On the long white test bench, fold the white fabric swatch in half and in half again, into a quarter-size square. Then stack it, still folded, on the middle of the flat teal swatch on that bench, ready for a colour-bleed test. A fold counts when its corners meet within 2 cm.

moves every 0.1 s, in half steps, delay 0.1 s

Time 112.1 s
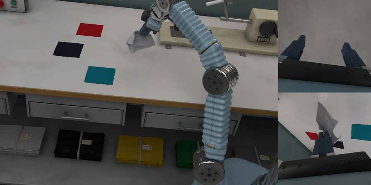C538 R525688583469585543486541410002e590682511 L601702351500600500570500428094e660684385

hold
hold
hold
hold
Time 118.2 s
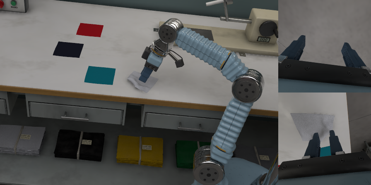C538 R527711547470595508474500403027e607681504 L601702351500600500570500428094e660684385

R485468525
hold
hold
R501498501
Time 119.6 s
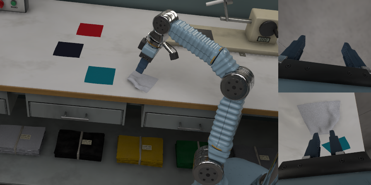C538 R528714554476597509464500407027e604681505 L601702351500600500570500428094e660684385

R525552510496500490500
R519546507496500493500
R510532505
R508524503499500499500
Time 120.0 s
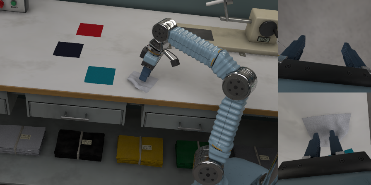C538 R530723555480598507464500407027e606681505 L601702351500600500570500428094e660684385

R518512511e502500493
R529502520e507500493
R537500526
R537500526 L501496501
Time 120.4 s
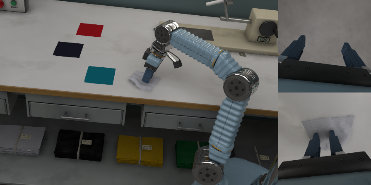C538 R536724559480598507464500407027e607681504 L601702351500600500570500428094e660684385

R537500526
R535500527
R535500527
R537500526
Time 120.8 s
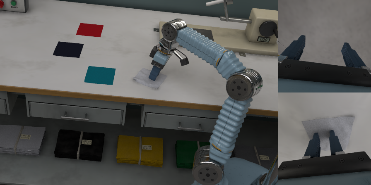C538 R542724564480598507464499407027e610682505 L601702351500600500570500428094e660684385

R538500527
R534498526
R523486517
R512470505501500501500
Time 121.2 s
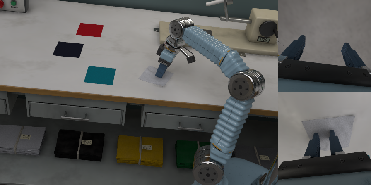C538 R548723568480598507464499407027e612682505 L601701351500600500570500428094e660684385

R504452496
R505438490503500503500
R508426485
R511424479501500504500
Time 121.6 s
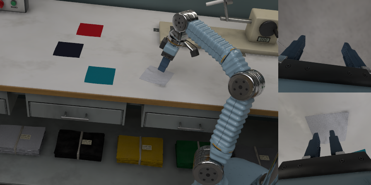C538 R549712566479597509464500407027e611682505 L601701351500600500570500428094e660684385

R508448485
R505476493
hold
hold
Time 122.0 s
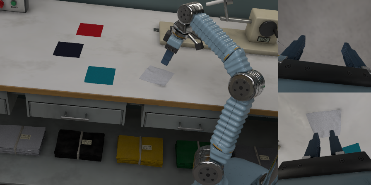C538 R550706564477597509464500407027e611682505 L601701351500600500570500428094e660684385

R491520502496502493500
R483542505492502483500
R477560504490504474500
R479562503487504471500
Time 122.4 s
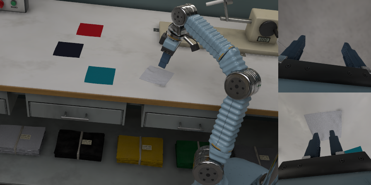C538 R546715564490599504462500408027e605681507 L601701351500600500570500428094e660684385

R484558503490502477500
R489550502494502484500
R497536500
R500524500500500497500
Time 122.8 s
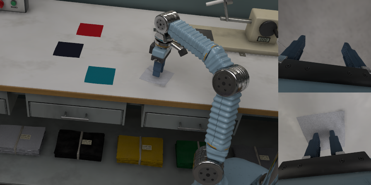C538 R544724565500600500461500408027e598681509 L601701351500600500570500428094e660684385

R501512501
hold
R501504501500500500493
hold
hold
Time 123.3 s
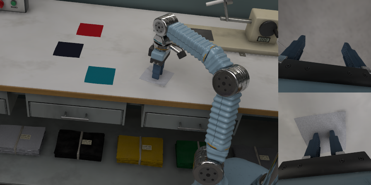C538 R544725565500600500461500408021e598681508 L601702351500600500570500428094e660684385

R500504500500500500493
hold
R501504501500500500497
hold
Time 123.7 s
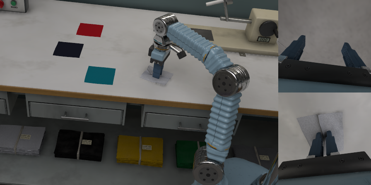C538 R544725565500600500461500408011e598681508 L601702351500600500570500428094e660684385

hold
R501504501500500500496
hold
R501504501500500500497
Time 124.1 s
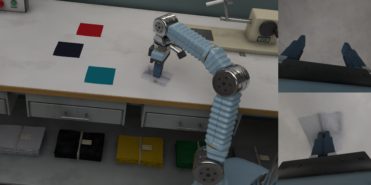C538 R544725565500600500461500408005e598681508 L601702351500600500570500428094e660684385

hold
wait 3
R500504500499500499504
hold
hold
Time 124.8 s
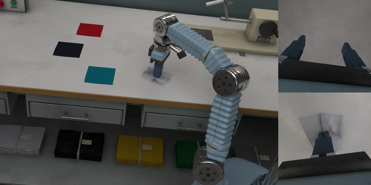C538 R544725565500600500461500408002e598681509 L601701351500600500570500428094e660684385

hold
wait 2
R501486501499508501500
R500466503499516501500
R498444504500524500500
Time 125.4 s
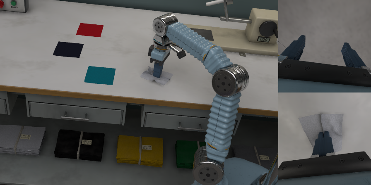C538 R544722565500600499456500410002e597681509 L601701351500600500570500428094e660684385

R495434507500530500500
R491432511500534500500
R488438514500542500500
R490458509500568500500
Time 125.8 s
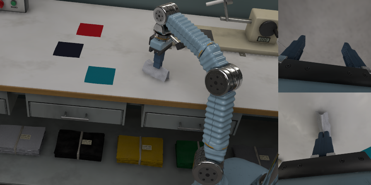C538 R542710567500600500437500423002e588682510 L601701351500600500570500428094e660684385

R497482506500598500500
R501496501500614500500
R503498500500618500500
R501496499500618500500
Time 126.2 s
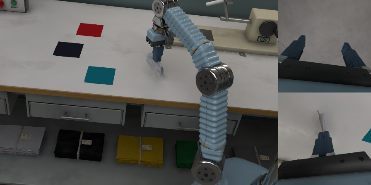C538 R541708567500600500403500474002e584682510 L601701351500600500570500428094e660684385

R503496500500618500500
R503496500500618500500
R503498500500618500500
R503498500501618501500
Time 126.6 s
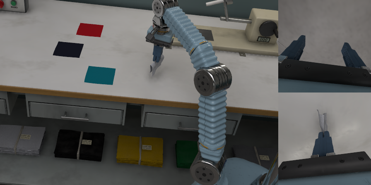C538 R541708567500600500415501552002e583682509 L601701351500600500570500428094e660684385

R500498503503612503500
R490496522512580505500
R481496542522546507500
R475496550529526506500
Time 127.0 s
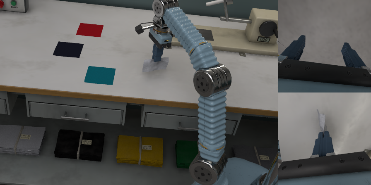C538 R540708570499600505464495593002e582682508 L601701351500600500570500428094e660684385

R475498547532522506500
R477500540534520507500
R481500533534520507500
R485498525534520507500
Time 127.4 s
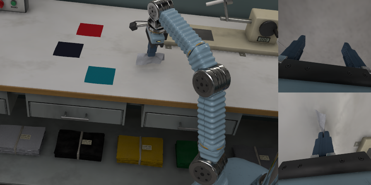C538 R534708579497596529482471594002e584681506 L601701351500600500570500428094e660684385

R485500519534522507500
R485502511534522507500
R490502504532520506500e515494465
R494500500521512502500e508496474
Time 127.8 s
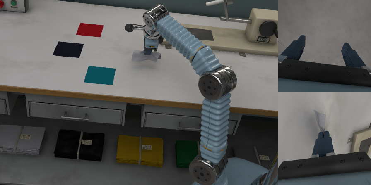C538 R531709582499587550497450587002e588680500 L601701351500600500570500428094e660684385

hold
hold
hold
hold
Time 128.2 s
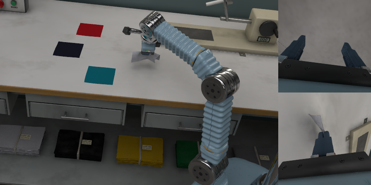C538 R530709582500585553499447585002e588680499 L601701351500600500570500428094e660684385

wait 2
R503498497
R502504485499500501500
R502512469496500501500
R501518456493500501500
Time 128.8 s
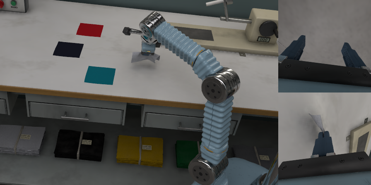C538 R530710580499585552499448585002e589679497 L601701351500600500570500428094e660684385

R502518452493500501500
R503516449494500500500
R504514448494500500500
R503514449
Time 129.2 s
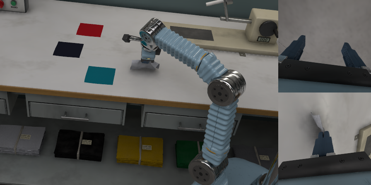C538 R530714570499587549499451587002e594679493 L601701351500600500570500428094e660684385

R503514449493500501500
R502512458483500499500
R502510469472500499500
R500508476465500500500
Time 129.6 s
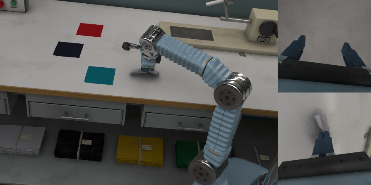C538 R531717560500592539499461592002e595679493 L601701351500600500570500428094e660684385

R501510477463500501500
R502512479463500501500
R502514479465500500500
R501514480465500500500
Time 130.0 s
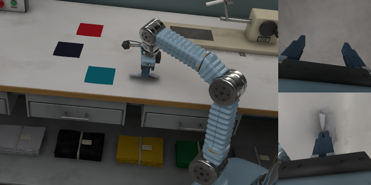C538 R531720556500598519499481598002e592679498 L601702351500600500570500428094e660684385

R502514482466500501500
R502508490477500502500
R503502497
R503498500499500499500
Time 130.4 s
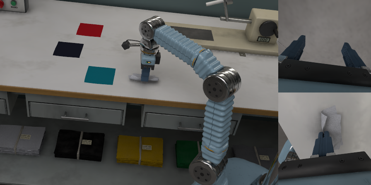C538 R531722553499600500499500600002e589680501 L601701351500600500570500428094e660684385

hold
hold
R503496497514500501500
R502494493528500501500
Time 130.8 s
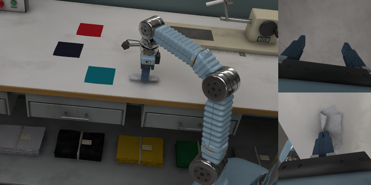C538 R531723553500600501499499600002e590680500 L601701351500600500570500428094e660684385

R502492490538500501500
R503492492538500501500
R503492492538500501500
R500492492538500501500
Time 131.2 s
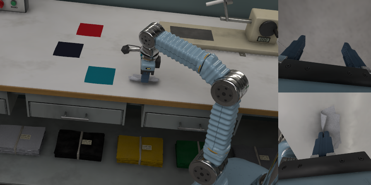C538 R531722551500597525499475597002e597679492 L601701351500600500570500428094e660684385

R500494492538500501500
R502494490538500501500
R503494492538500501500
R502494490538500501500e513504440
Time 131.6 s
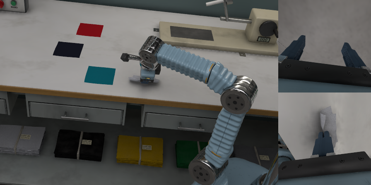C538 R531721549500585553499447585002e602679483 L601702351500600500570500428094e660684385

R502496490538500501500e502508425
R502498490538500501500e496512415
R502498490538500501500e490516412
R502498493535500500500e487520414
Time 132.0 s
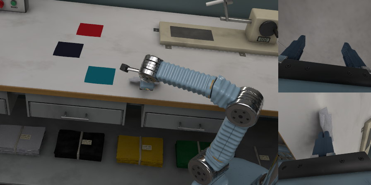C538 R531721547499568573499427568002e602681468 L601701351500600500570500428094e660684385

R500498494523500501500
R501498499508500500500
hold
hold
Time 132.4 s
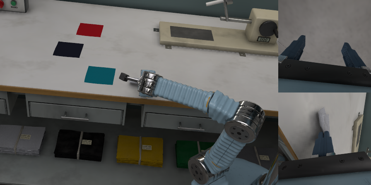C538 R531721546499560580499420560002e601683461 L601701351500600500570500428094e660684385

hold
R503494503500500500513e495502491
R503492503e491504484
R501492499e491506481
R500496492497500500500e497504484
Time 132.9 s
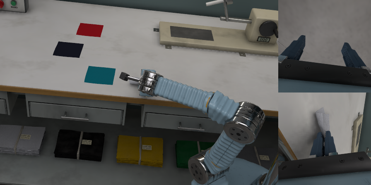C538 R531720547499560580499420560015e600684459 L601701351500600500570500428094e660684385

R502494485485494498500
R502490482472490496500
R502486485465488494500
R501484489462486494500
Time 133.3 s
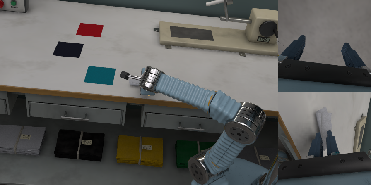C538 R531719543497570572495428570015e603682464 L601701351500600500570500428094e660684385

R500482492462486494500
R502480496461486492540
R501480501461488492540
R501480507462488494540
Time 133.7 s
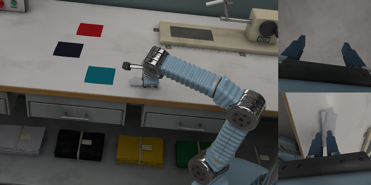C538 R531716542495586551484449585029e602679476 L601702351500600500570500428094e660684385

R499482511462488494500
R501484516464486492500
R500488521462486494500
R503490527462486494500
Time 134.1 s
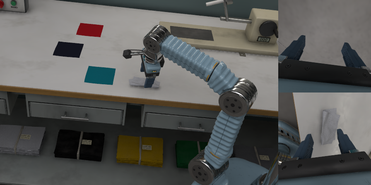C538 R531712544496597523473477593062e596678488 L601702351500600500570500428094e660684385

R503494533462488494500
R502498536465480491500
R500500524478446493500
R501498510492410497500
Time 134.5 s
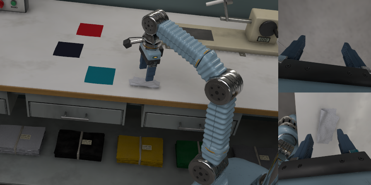C538 R531712550500600502461498592062e587680500 L601701351500600500570500428094e660684385

R504496502500388500500
R504496502500382500500
R501498501500382500500
R501498501500390500500
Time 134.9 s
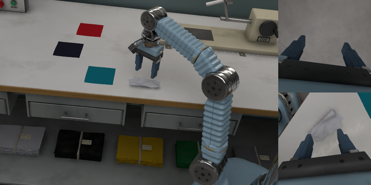C538 R531712551500600500409500541062e589680503 L601702351500600500570500428094e660684385

R503498500500426500500
R503496500500468500500
hold
hold
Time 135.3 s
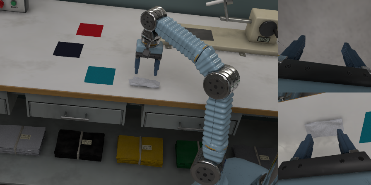C538 R531712551500600500400500499062e590680504 L601701351500600500570500428094e660684385

hold
R505516490500508500500
R508534482500514500500
R508542479500516500500
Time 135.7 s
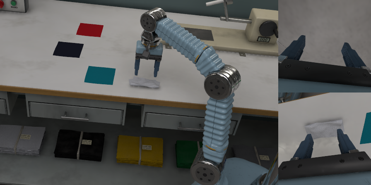C538 R531717548500600500400500505062e592680503 L601701351500600500570500428094e660684385

R506538486500512500500e517496480
R503530492500508500500
R502522496500502500500
R501510499499490501500
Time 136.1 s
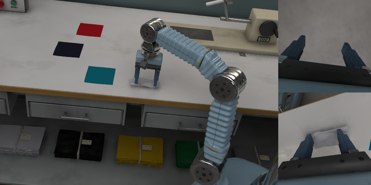C538 R532723547500600500400500510062e595679500 L601702351500600500570500428094e660684385

R500502500499480501500
R500498500500474500500
R500498500500472500500
R501498501500470500500
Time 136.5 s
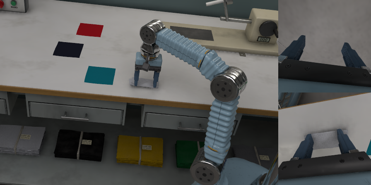C538 R531723547500600500400500493062e595680501 L601702351500600500570500428094e660684385

R501496501501472501500
R501496501501480501500
R503496500500492500500
hold
